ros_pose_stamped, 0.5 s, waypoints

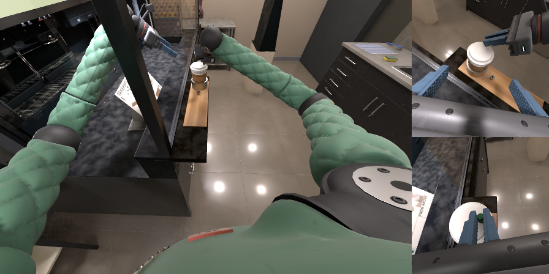R 889 -311 1241, 75 -14 -65, -19 -98 0, 11. L 898 -149 1307, 2 -77 -64, -100 -3 0, 110. Base. Camera 139 -32 1571, 59 -23 -77, -36 -93 0
right_pose: {position: {x: 0.8889, y: -0.3110, z: 1.2413}, orientation: {x: 0.904, y: -0.085, z: 0.417, w: 0.038}}
right_gripper: {position: 0.0114}
left_pose: {position: {x: 0.8984, y: -0.1490, z: 1.3066}, orientation: {x: 0.648, y: -0.632, z: 0.306, w: 0.295}}
left_gripper: {position: 0.1100}
base: {forward: 0.0000, left: 0.0000, turn_left: 0.000}

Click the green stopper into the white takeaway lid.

right_pose: {position: {x: 0.8884, y: -0.3111, z: 1.2337}, orientation: {x: 0.904, y: -0.085, z: 0.417, w: 0.038}}
right_gripper: {position: 0.0068}
left_pose: {position: {x: 0.8986, y: -0.1489, z: 1.3066}, orientation: {x: 0.648, y: -0.632, z: 0.306, w: 0.295}}
